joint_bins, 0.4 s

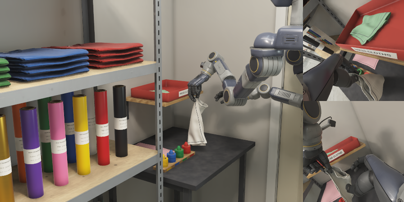R joints 6 -23 -3 123 36 -30 32, 447 -125 1039, 56 73 -40, 82 -56 11, 45, tips 15 17 125, 23 77 126, 6 76 126, -10 40 66, -22 39 60. L joints -37 57 -5 58 -37 -115 78, 541 -22 1051, -3 2 -100, -57 -82 0, 0, tips 15 -39 125, 23 -50 126, 8 -51 126, -10 -43 56, -22 -42 51. Torso joints 675. Base. Camera -461 1658 1490, 59 -77 -22, -79 -61 -2

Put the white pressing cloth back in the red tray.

127 142 117 115 105 141 122 118 128 128 128 128 128 128 128 128 128 128 128 128 128 128 128 128 128 128 128 128 128 128 0 128 128 128 128 128 128 128 128 128 128 128 128 128 128 128 128 128 128 128
